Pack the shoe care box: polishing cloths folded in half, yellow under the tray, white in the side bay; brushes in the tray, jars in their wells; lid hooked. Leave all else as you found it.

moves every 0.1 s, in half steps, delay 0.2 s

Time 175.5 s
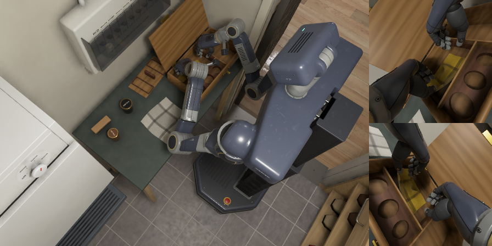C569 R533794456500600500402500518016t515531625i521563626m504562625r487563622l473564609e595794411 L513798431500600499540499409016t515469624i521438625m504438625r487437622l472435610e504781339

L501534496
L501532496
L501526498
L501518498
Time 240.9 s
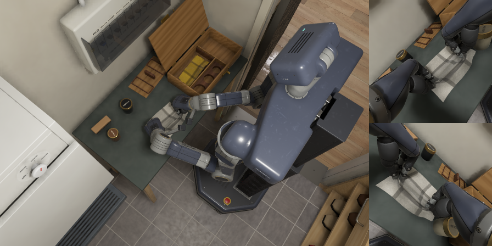C569 R503813387496600496413499550000t510548621i520544623m504561624r487551622l471554610e595795400 L481812364512599509547502411000t514461625i521448626m504448626r487450623l471449610e550796316

Rt503467501i500533499m500522500r502520499l503521496 Lt500530499i499475498m500474499r502469498l504479497
Rt502484499i499525495m500512499r501511498l502510497 Lt500518498i499489498m500481497r503481497l503488497
Rt501492499i499517495m500508499r500508499l501507498 Lt500506500m501487498r501495499
Ri500514496r500505499l500506498 Lt500501500m500496500r499501500l501497499
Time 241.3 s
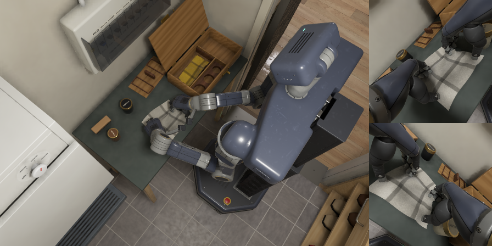C569 R503813387496600496413499550066t515506625i521585625m504589625r488585622l472586610e595795400 L481812364512599508547502412069t515495624i521413626m504410625r488409621l472411609e550796316

Rt500497499i500500501 Lm500504501
Ri500493503 Lt500495500i500501500m500503501r500505500l500503501
Rm500500501 Lt500488500i500505500m500503501r500505500
Rt500500501i500495501 Lt501483499i500508500m500504500r500504500l500502500
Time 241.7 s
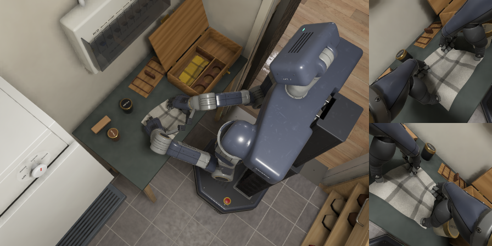C569 R503813387497600496414499550075t515503624i521594624m504591625r488590621l473590609e595795400 L481812364512599508547502412071t515495624i521411626m504408625r487410621l473410609e550796316

Rt500502501m500499501 Lt500489500r500504500l500502500
Li500505500m500506500r500506500l500505499
Ri500499500r500498500l500499500 Lt500499500i500504500m500506500r500508500l499505499
Rt500506500i500496500r500495500l500496500 Lm500505500r500507500l499505498
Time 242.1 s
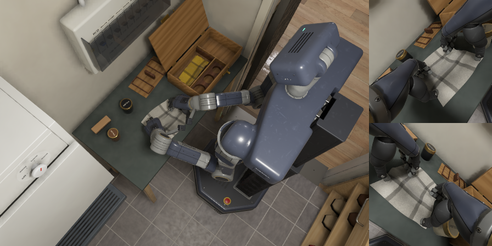C569 R503813387496600496414499550072t515503624i521589625m504591625r488590621l473590609e595795400 L481812364512599508547502411051t516481624i521419626m504412625r487415621l473416611e550796316

Rt500509500i500494500m500497499r500495500 Li500502500m500504500r500505500l500503499
Rr500496500l499499499 Lt499508500i500496500m500501500r500495500l500495500
Ri500497500m500496500r500496500l499500498 Lt499515500i500489500m500493500r500487500l501489500
Ri500498500m500496500r500495500l499499498
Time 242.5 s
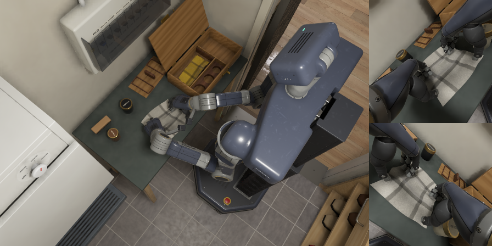C569 R503813387496600496414499550063t515509624i520584625m504590625r488585621l474583611e595795400 L481812364512599508547502412046t516481624i521422626m504418625r487423621l472422609e550796316

Rt500502500
Ri500498500m500497500r500497500l499499499 Ll500499500
Rr500498500 Ll499498500
R500498500l500499500 L500496500
